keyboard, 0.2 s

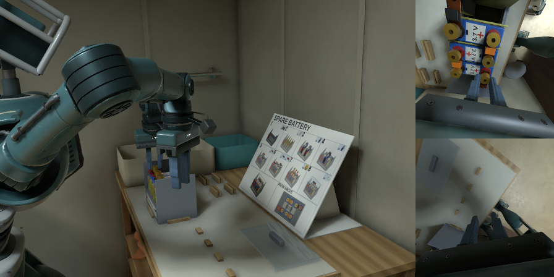R -74 289 813, -2 100 0, -43 -1 -90, 28. L -185 357 1169, -7 97 22, -96 -1 -27, 20. Base. Camera 1289, -1 23 97, 100 5 0

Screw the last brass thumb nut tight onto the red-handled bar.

L> f1 z15
